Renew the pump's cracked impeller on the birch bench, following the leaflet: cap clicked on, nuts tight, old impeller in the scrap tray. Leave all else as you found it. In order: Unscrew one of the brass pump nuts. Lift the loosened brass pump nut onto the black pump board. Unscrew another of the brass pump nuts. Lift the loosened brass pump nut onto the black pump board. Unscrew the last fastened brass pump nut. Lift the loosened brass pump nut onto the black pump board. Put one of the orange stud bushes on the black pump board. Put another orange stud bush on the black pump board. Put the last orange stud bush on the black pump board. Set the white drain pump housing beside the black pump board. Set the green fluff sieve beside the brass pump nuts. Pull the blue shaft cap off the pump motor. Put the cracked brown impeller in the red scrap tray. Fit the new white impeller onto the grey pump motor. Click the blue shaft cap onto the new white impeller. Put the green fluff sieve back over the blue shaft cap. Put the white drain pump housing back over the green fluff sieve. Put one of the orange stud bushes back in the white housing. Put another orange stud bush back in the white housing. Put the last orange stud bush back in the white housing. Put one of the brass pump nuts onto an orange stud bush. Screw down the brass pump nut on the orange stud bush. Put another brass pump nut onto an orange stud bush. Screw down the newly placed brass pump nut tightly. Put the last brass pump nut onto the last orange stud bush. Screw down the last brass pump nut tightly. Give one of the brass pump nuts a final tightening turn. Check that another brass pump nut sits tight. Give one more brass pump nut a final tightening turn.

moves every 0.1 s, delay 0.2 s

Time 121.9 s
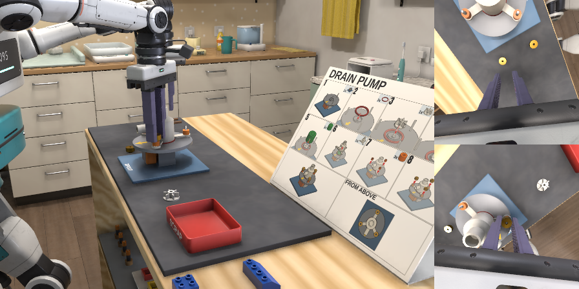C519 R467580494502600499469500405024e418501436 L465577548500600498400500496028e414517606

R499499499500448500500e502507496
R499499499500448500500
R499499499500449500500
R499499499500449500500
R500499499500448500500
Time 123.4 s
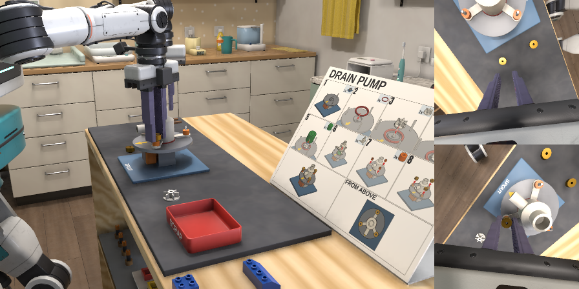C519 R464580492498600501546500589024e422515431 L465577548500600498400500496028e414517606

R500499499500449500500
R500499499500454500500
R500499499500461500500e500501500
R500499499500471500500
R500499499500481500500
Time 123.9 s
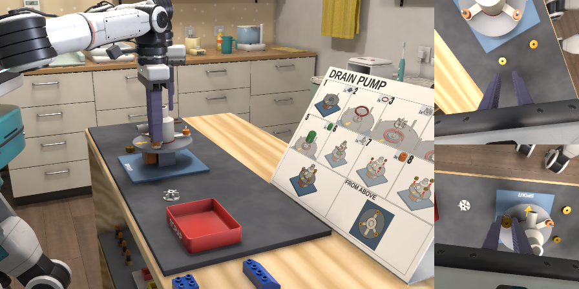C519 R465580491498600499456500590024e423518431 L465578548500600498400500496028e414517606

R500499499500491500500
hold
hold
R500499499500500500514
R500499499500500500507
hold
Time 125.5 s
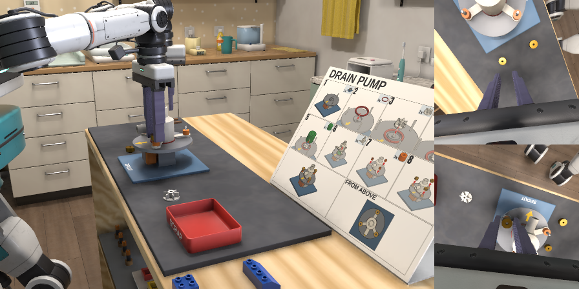C519 R465580491498600499448500585031e423518431 L465577548500600498400500496028e414517606

R500500499500546500500e498492500
R500500500500548500500
R500500501500548500500
R500500500500548500500
R500500500500548500500
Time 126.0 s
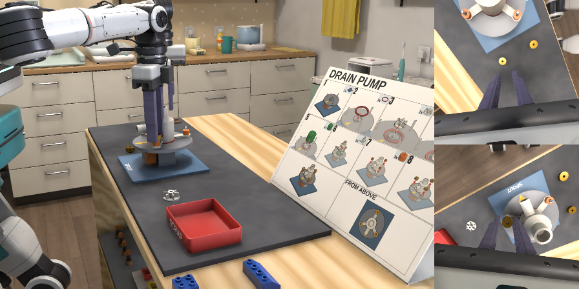C519 R464580492498600500526500597031e422515431 L465577548500600498400500496028e414517606

R500499500500548500500
R500499500500548500500e497491501
R500500500500548500500
R500500500500548500500
R500500500500548500500
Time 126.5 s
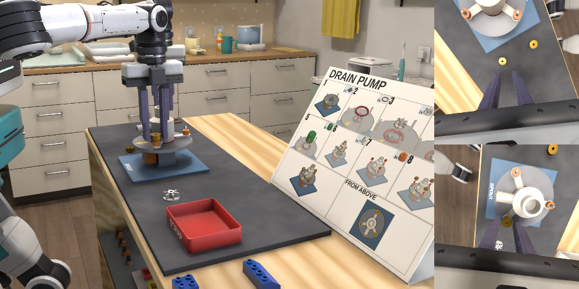C519 R463580493499600501593501537031e421512432 L465577548500600498400500496028e414517606

R500500501500548500500
R500500501500548499500e497491503
R500501500500548499500
R500500500500548500500
R501500500500548500500
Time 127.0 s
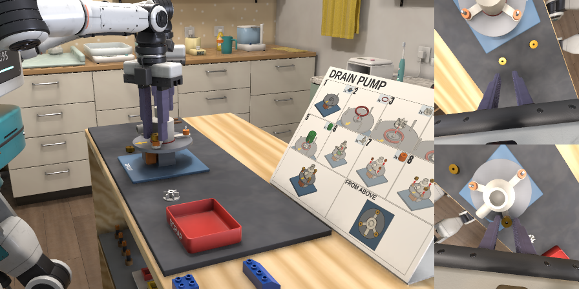C519 R464580495501600501586500448031e420509433 L465578548500600498400500496028e414517606

R500500500500548500500e497490503
R500500500500548500500
R500500500500548500500
R500500500500548500500
R500500500500548500500
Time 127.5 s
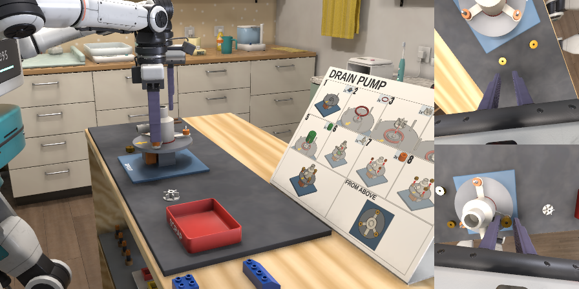C519 R466580495501600500510500400031e419504435 L465577548500600498400500496028e414517606

R499500500500548500500e495489505
R500500499500548500500
R500500500500548500500
R500500500500548500500
R500500500500547500500
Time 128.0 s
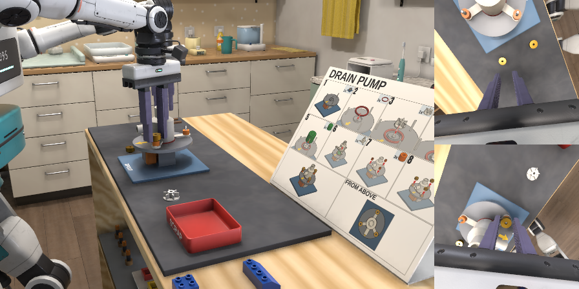C519 R467580493501600499426500433031e417499437 L465577548500600498400500496028e414517606

R500500500500545500500
R500500500500538500500
R500500500500531500500e495492508
R500499500500521500500
R500499500500512500500
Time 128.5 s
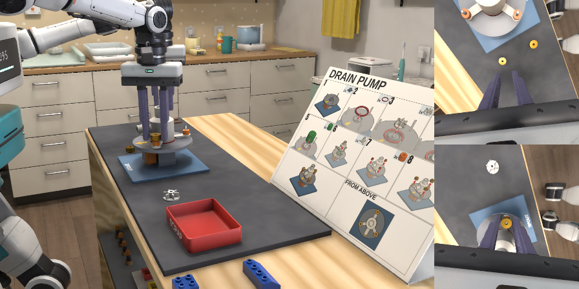C519 R466580492500600499401500512031e414495440 L465577548500600498400500496028e414517606

R500500499500506500500
hold
hold
R500500500500499500469
hold
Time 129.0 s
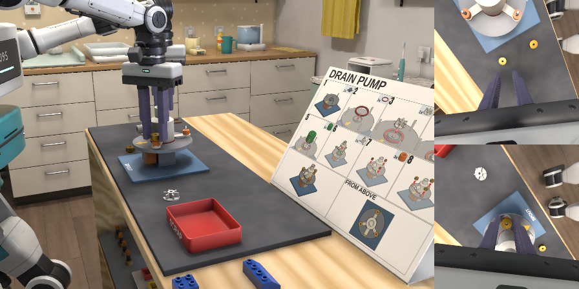C519 R466580491500600499406500534031e413493442 L465577548500600498400500496028e414517606

hold
hold
hold
R500500500500496500500
R500500500500491500500
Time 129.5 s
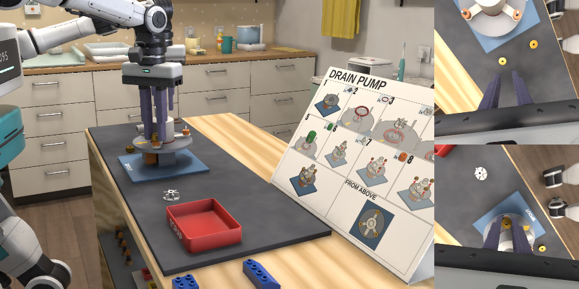C519 R466580491500600499406500533022e413493442 L465577548500600498400500496028e414517606

R500500501500482500500
R500500501500473500500
R500500501500465500500
R500499501500458500500
R499499501500454500500
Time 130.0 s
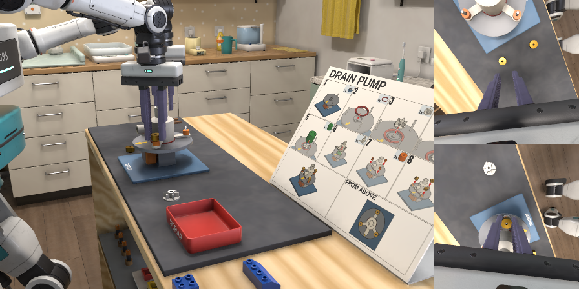C519 R467580492500600499400500507022e414494440 L465577548500600498400500496028e414517606

R499499501500452500500
R499499500500452500500
R498499500500452500500
R498499500500452500500e503506496
R498499500500452500500
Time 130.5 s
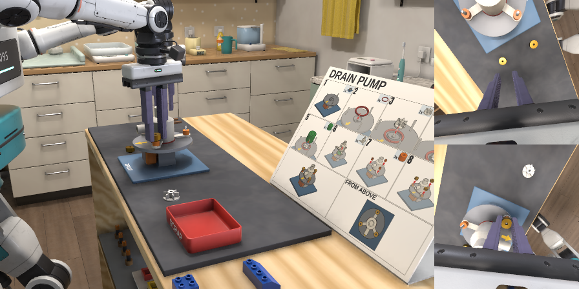C519 R467580493501600499430500428022e417500436 L465578548500600498400500496028e414517606

R498499499500452500500
R498499499500452500500
R498499499500451500500
R498499499500451500500
R498499498500452500500e501505497
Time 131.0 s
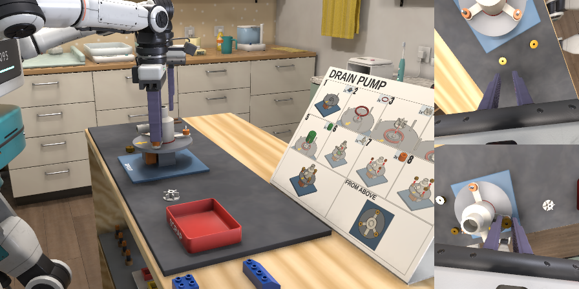C519 R466580495502600501516501401022e419505434 L465578548500600498400500496028e414517606

R498499498499452500500
R498499498499452500500
R498499498499452500500
R499500497499452500500
R499500497499452500500
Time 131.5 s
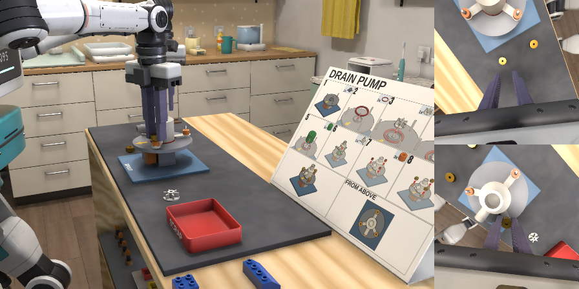C519 R465580495501600502589500454022e420509433 L465578548500600498400500496028e414518606

R499500497499452500500e501504498
R500499498499452500500
R500499498499452500500
R500500498500452500500
R501499498500452500500
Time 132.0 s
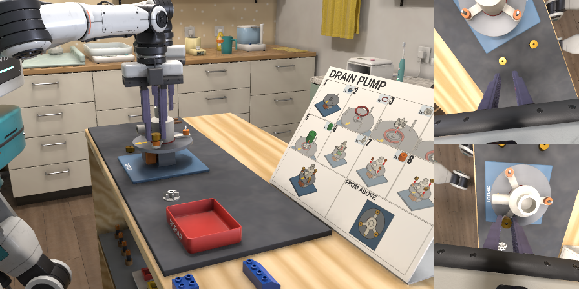C519 R463580494499600502590500544022e422513432 L465577548500600498400500496028e414517606

R501499498500452499500e501503499
R501500498500452499500
R501500499500452500500
R501500499500453499500
R501500499500458499500
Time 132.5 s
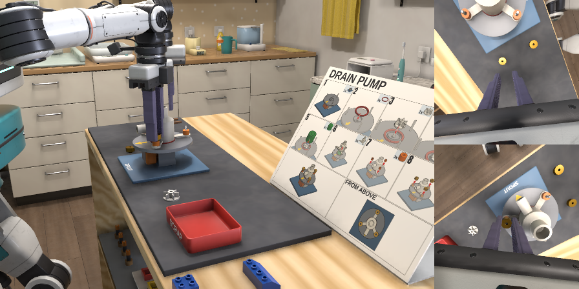C519 R463580492498600500519500598022e422516431 L465577548500600498400500496028e414517606

R501500500500474500500
hold
R501500500
hold
R501500500500498500500
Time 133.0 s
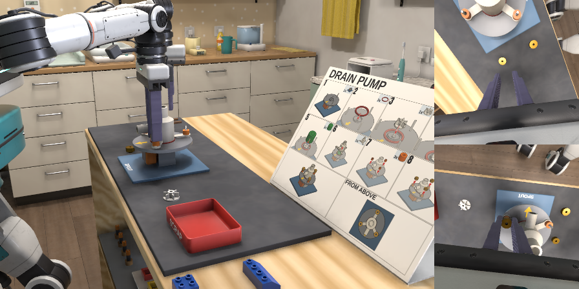C519 R464580491498600499460500592022e423518431 L465577548500600498400500496028e414517606

R501500500500488500500
R501500500500479500500e500498500
R501500500500481500500
R501500500500487500500
hold
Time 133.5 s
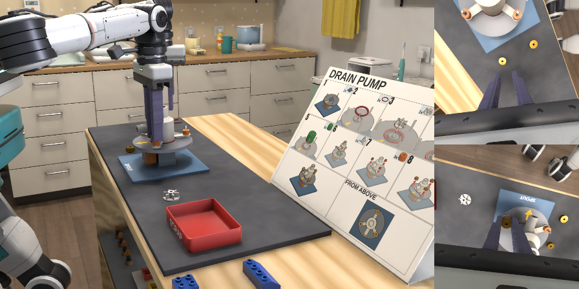C519 R465580491499600499445500583022e423518431 L465577548500600498400500496028e414517606

hold
R501500501500500500500
hold
R501500501500500500515
R501500501500500500509
hold
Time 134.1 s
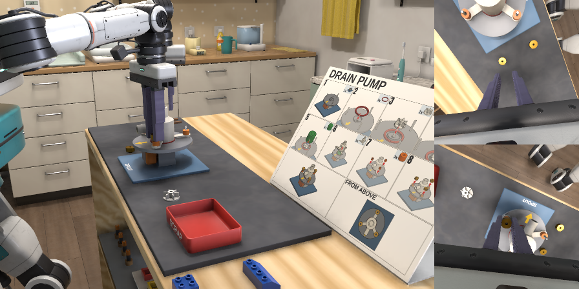C519 R465580491499600499435500576022e423518431 L465577548500600498400500496028e414517606

hold
hold
hold
R500500500500501500500
R500500500500504500500
R500500500500509500500
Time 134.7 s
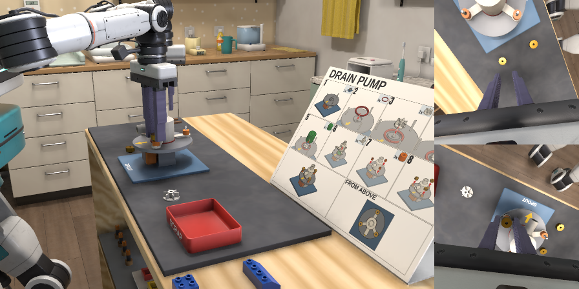C519 R465580491499600499435500576031e423518431 L465577548500600498400500496028e414517606

R500500500500518500500
R500500500500527500500
R500500499500535500500
R500499499500542500500
R500499499500546500500
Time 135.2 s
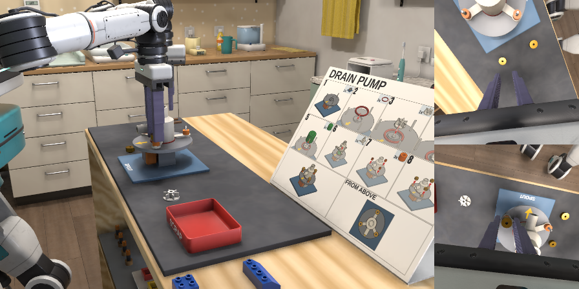C519 R465580491498600499458500591031e423518431 L465577548500600498400500496028e414517606

R499500500500548500500e497492500
R500500500500548500500
R500499500500548500500
R500500500500548500500
R500500500500548500500
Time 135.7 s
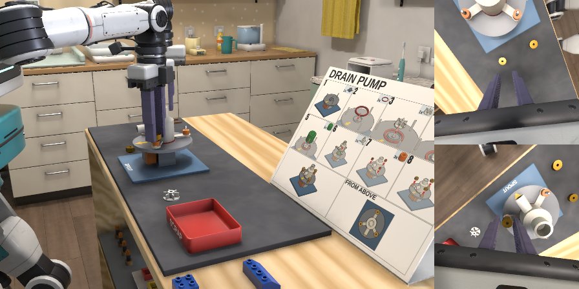C519 R464580492498600500543500590031e422515431 L465578548500600498400500496028e414517606

R500500500500548500500
R500500500500548500500e497491501
R500500500500548500500
R500499501500548500500
R500500501500548500500
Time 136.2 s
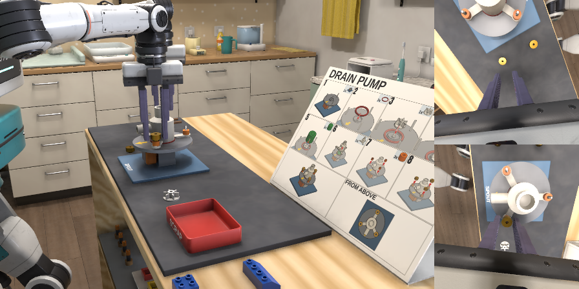C519 R463580493499600501598501520031e421512432 L465577548500600498400500496028e414517606

R500500500500548499500
R500500499500548499500e496491501
R500500499500548500500
R500500500500548500500
R500500500500548500500
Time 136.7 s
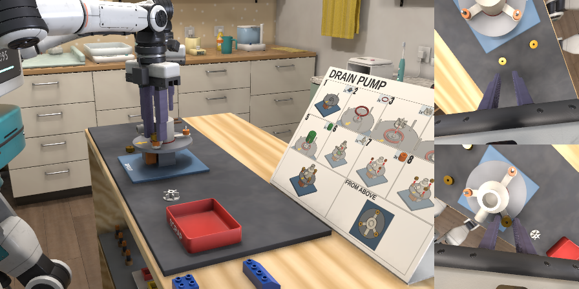C519 R465580495501600501574500433031e420508433 L465578548500600498400500496028e414517606

R500500500500548500500
R500500500500548500500e496490504
R501500501500548500500
R500500501500548500500
R500500500500548500500
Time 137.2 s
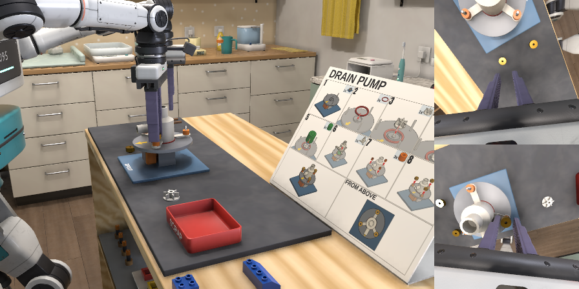C519 R466580494501600500491500400031e418504435 L465577548500600498400500496028e414517606

R500500499500548500500
R500500500500548500500e495488507
R500500501500548500500
R500500501500547500500
R500501500500545500500
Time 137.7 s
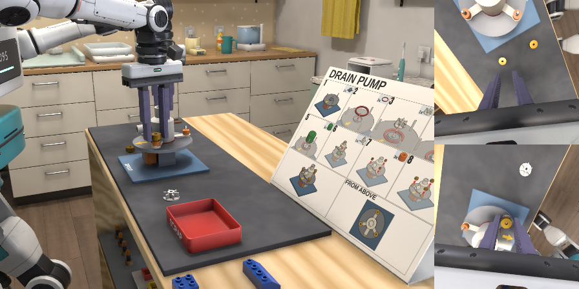C519 R467580493501600499415500448031e416498437 L465577548500600498400500496028e414517606

R500500500500538500500
R499500500500530500500
R500500500500521500500
R500500500500513500500
R500500500500506500500
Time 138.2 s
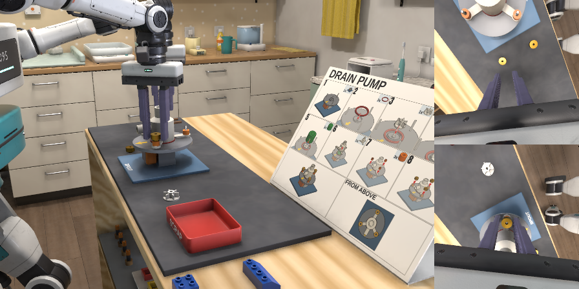C519 R466580492500600499403500522031e414494441 L465577548500600498400500496028e414517606

hold
hold
R500500500500500500469
hold
hold
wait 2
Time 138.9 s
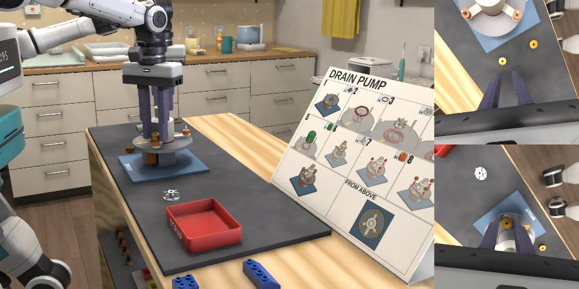C519 R466580492500600499406500534031e414493441 L465577548500600498400500496028e414517606

hold
R500500500500499500500
R500500500500495500500
R500500500500490500500
R500500500500482500500
R500499500500474500500
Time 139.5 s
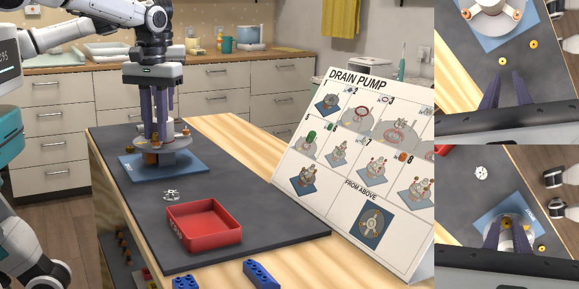C519 R466580492500600499405500531023e414493441 L465577548500600498400500496028e414517606

R500499500500465500500
R500499500500458500500
R500500500500454500500
R500500500500452500500
R500500499500452500500e503507496
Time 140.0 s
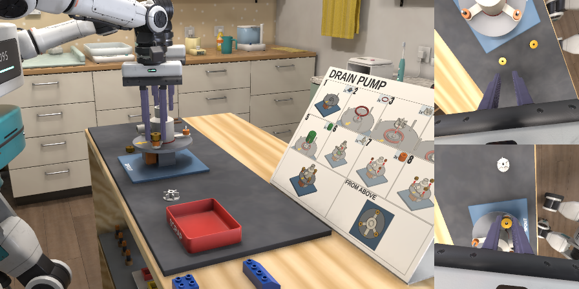C519 R467580492501600499403500475023e416497438 L465577548500600498400500496028e414517606

R499500499500452500500
R499500499500452500500
R499500499500452500500
R499500499500452500500
R499500499500452500500
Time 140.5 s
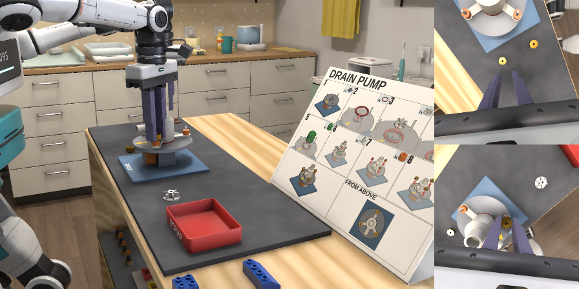C519 R467580494502600500461500408023e418502435 L465578548500600498400500496028e414517606

R499500500500452500500
R499500500500452500500e502505498
R499500499500452500500
R499499499500452500500
R499499499500452500500
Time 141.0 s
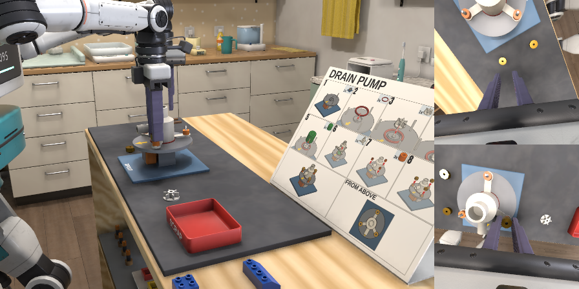C519 R465580495501600501551500414023e419507434 L465577548500600498400500496028e414517606

R499499499500452500500
R499499499499452500500
R499499499499451500500
R500500499500452500500e501504499
R500499499500452500500
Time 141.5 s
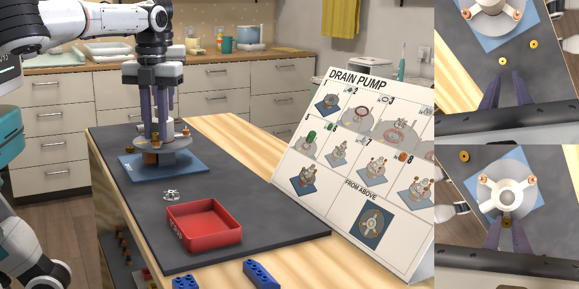C519 R464580495500600502599500489023e421511432 L465578548500600498400500496028e414517606

R500499499500452500500
R499499499500452500500
R500499499500452500500
R500499499500452500500
R500499499500452500500e501502499
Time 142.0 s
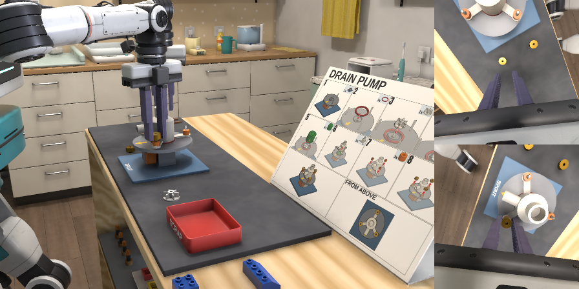C519 R463580493499600501568500573023e422515431 L465578548500600498400500496028e414518606

R500499499500452500500
R500499499500453499500
R500499499500457499500
R500499499500474500500
R500499500500491500500
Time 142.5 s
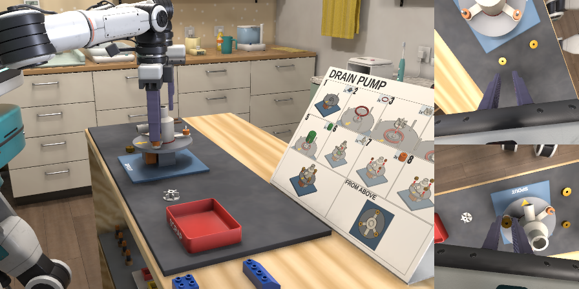C519 R464580492498600500483500599023e423517431 L465577548500600498400500496028e414517606

hold
hold
R500499500500488500500
R500499500500477500500
R500499500500480500500
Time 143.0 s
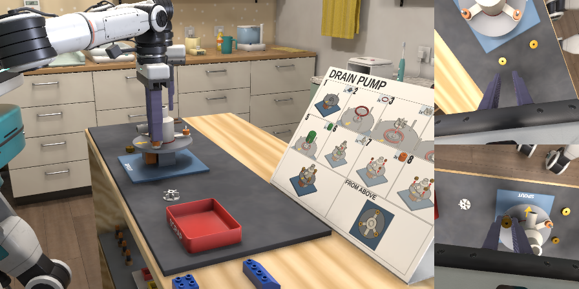C519 R465580491499600499460500592023e423518431 L465577548500600498400500496028e414517606

R500499500500488500500
R500499500500494500500
hold
hold
R500499500500500500515
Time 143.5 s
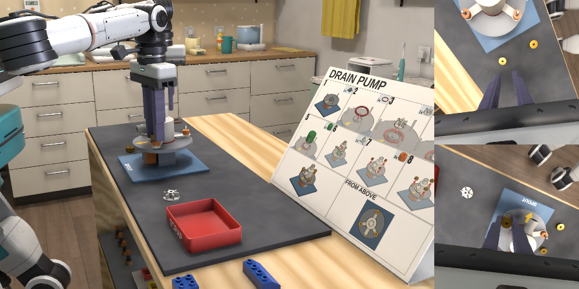C519 R465580491499600499435500576023e423519431 L465577548500600498400500496028e414517606

R500499500500500500508
hold
hold
hold
R500501500
R500501500500501500500
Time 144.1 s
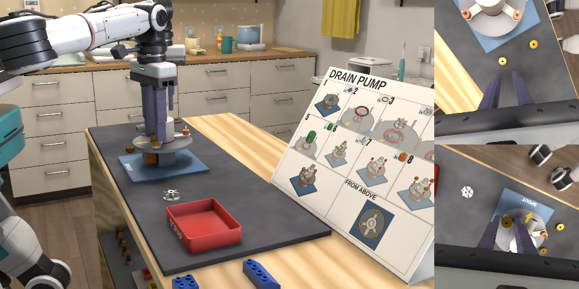C519 R465579491499600499435500576031e423519431 L465577548500600498400500496028e414517606

R500501500500504500500
R499500500500509500500
R499500500500518500500
R500500500500526500500e498494501
R501500500500535500500
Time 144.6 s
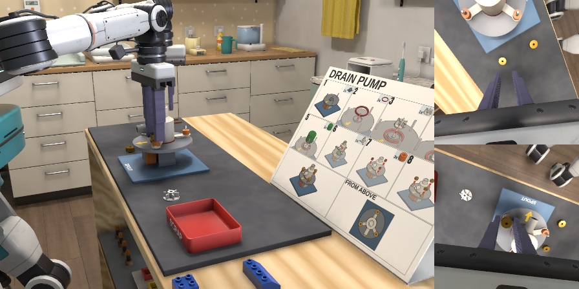C519 R465580491499600499444500583031e423519431 L465577548500600498400500496028e414517606

R501499500500543500500
R500500499500546500500
R500500499500547500500
R500500500500548500500
R500500500500549500500e498492501
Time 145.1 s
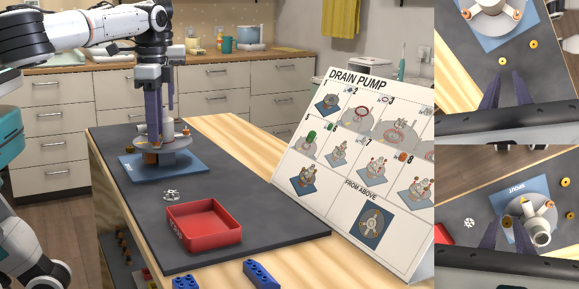C519 R464580492499600500516500599031e423517431 L465577548500600498400500496028e414518606

R500500500500548500500
R500499500500548500500
R500500501501548500500
R500500500500548500500
R500500500500548500500e497491502
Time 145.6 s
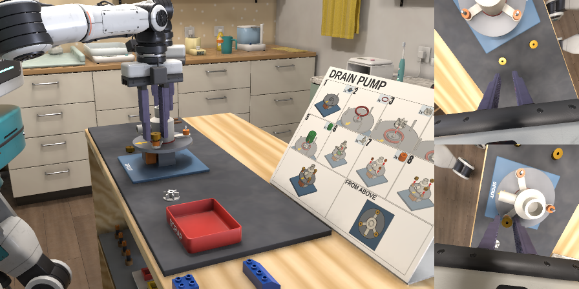C519 R463579493499600501589500546031e422513432 L465577548500600498400500496028e414517606

R500499501500548500500
R500500500500548500500
R500500500500548500500
R499500500500548500500
R500500500500548499500
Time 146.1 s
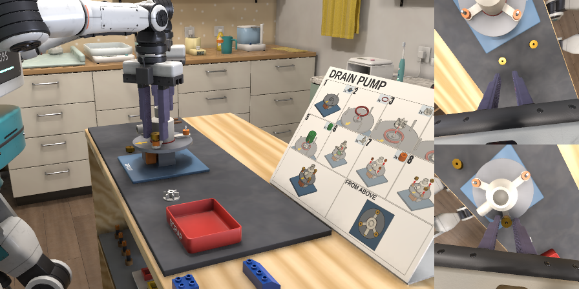C519 R464579495500600501590500456031e421510433 L465577548500600498400500496028e414517606

R500500500500548499500e496490502
R500500500500548500500
R500500500500548500500
R500500500500548500500
R500500500500548500500
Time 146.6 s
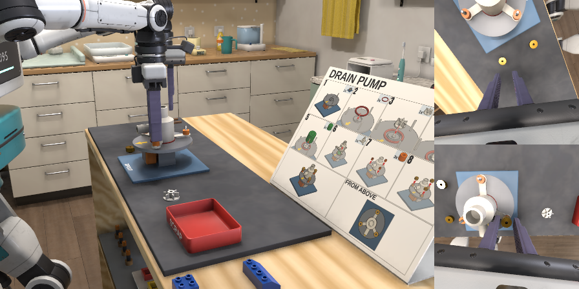C519 R466579495502600500519500402031e419506434 L465577548500600498400500496028e414518606

R500500500500548500500e496489505
R500500500500548500500
R500499500500548500500
R500500500500548500500
R500500500500548500500
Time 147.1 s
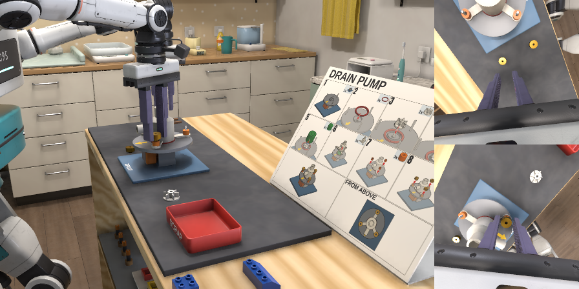C519 R467580493501600499432500426031e417501436 L465577548500600498400500496028e414517606

R500500500500547500500
R500500500500545500500
R500500500500538500500e495490508
R500500500500530500500
R500500499500521500500
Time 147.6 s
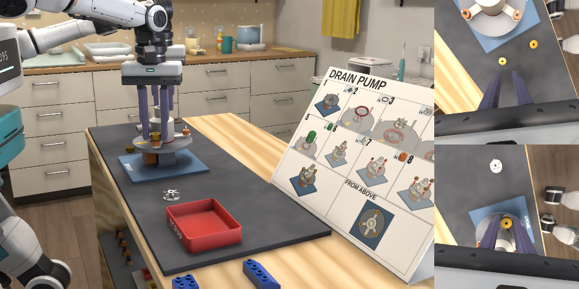C519 R466580492500600499400500506031e415496439 L465577548500600498400500496028e414517606

R500500499500512500500
R500500500500506500500
hold
hold
R500500500500499500469
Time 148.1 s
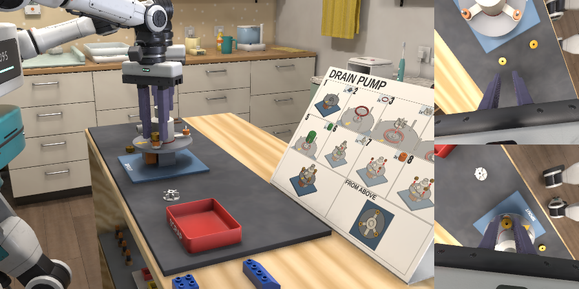C519 R466580491500600498406500534031e414493441 L465577548500600498400500496028e414517606

hold
hold
hold
hold
hold
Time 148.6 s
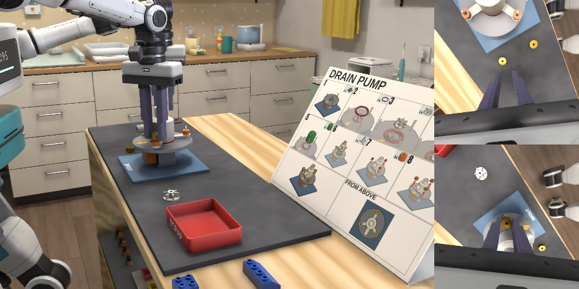C519 R466580491500600498406500534024e414493441 L465577548500600498400500496028e414517606

hold
R500500500500496500500
R500500500500491500500
R500500500500482500500
R500500500500473500500
R499500500500465500500
R499500500500458500500
